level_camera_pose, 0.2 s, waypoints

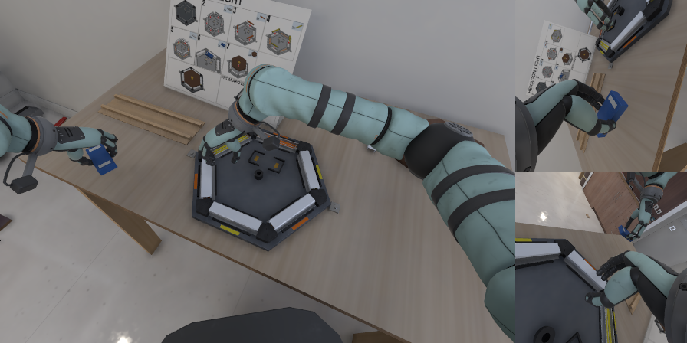R -70 425 340, 0 100 3, -100 1 -7, 36, tips 13 15 104, 17 64 105, 3 64 105. L -333 408 331, -19 96 22, -76 1 -65, 31, tips 12 -18 104, 18 -61 105, 3 -62 105. Base. Head -8 46. Camera 497, 2 81 59, 100 -2 0
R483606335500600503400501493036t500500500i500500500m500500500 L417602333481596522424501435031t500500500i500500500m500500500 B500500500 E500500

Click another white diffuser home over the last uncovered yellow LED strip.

R493604338501600502400501498038 L417602333481596522424500435016t501486497i500510498m500505499 B500500501 E502500
